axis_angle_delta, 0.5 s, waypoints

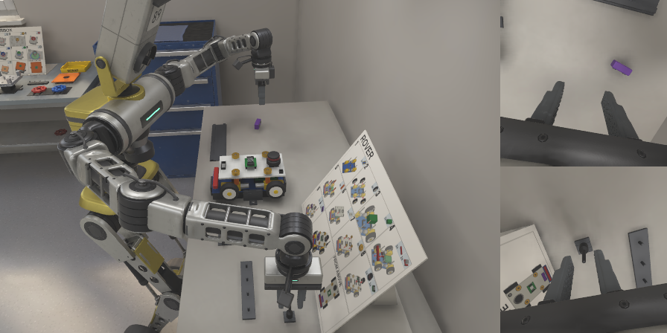R 593 -338 61, 0 0 -100, -96 -28 0, 29. L 330 360 182, -1 0 -100, -32 95 1, 52. Base. Camera 665 -789 753, -26 76 -59, 95 30 -3

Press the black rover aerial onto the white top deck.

right position: -0.1 0.0 -4.0; rotation: -0.37 -0.75 -0.54 0.1
left position: 0.0 0.0 0.0
base: 0.0 0.0 0.0
